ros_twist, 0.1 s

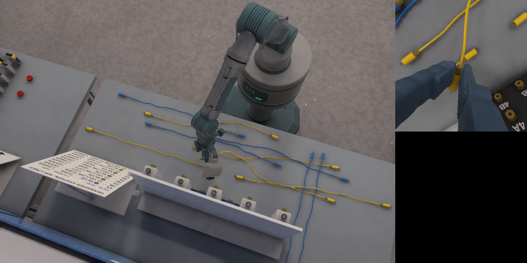R 619 53 78, 15 14 -98, 54 81 20, 9. Base. Camera 946 328 1437, -27 -26 -93, -60 80 -5

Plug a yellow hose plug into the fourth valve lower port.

twist: {linear: {x: 0.025, y: 0.039, z: -0.002}, angular: {x: -0.18, y: -0.03, z: 0.65}}
gripper: {position: 0.005}
cmd_vel: {linear: {x: 0.000, y: 0.000}, angular: {z: 0.00}}
